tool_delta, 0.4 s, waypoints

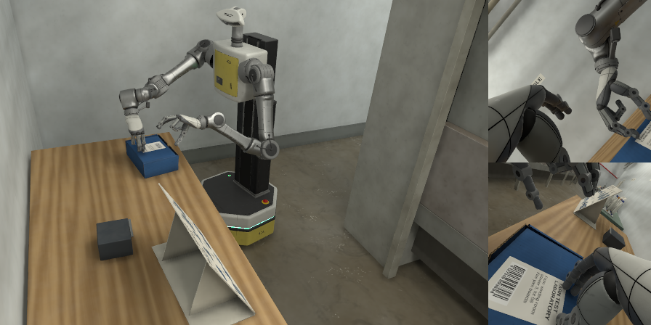R -447 914 1689, 0 100 -1, 39 -1 -92, 35, tips 14 25 134, 26 76 135, 7 76 135, -11 44 71. L -303 825 1647, -67 59 -45, 62 78 11, 96, tips 10 5 134, 26 -107 135, 7 -107 135, -11 -44 71. Base. Camera 1009, 2 50 87, 100 -5 0

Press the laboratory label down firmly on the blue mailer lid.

R503499496500500500501t500500501i500501500m500500500r500500500 L440500509498503488503t500502499i500498500m500498500r500500500 B500500500
